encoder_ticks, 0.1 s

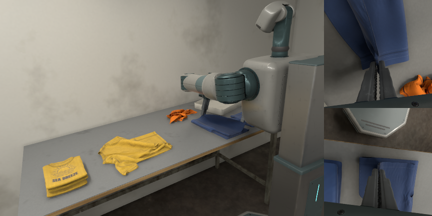R joints 68 51 -84 143 -106 77 -95, 375 -141 75, -2 30 -95, -7 95 31, 3. L joints 82 -5 -95 59 78 -98 69, 662 -38 51, -2 31 -95, -7 95 31, 6. Torso joints 701. Base. Camera -599 823 665, 86 -37 -34, -42 -90 -8
2818,2633,1098,3670,839,2919,972,3,2975,1992,965,2715,2938,930,2829,6,701,0,0,2048

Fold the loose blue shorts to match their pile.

2818,2629,1098,3669,838,2919,975,0,2976,1993,964,2715,2939,931,2828,7,701,0,0,2048
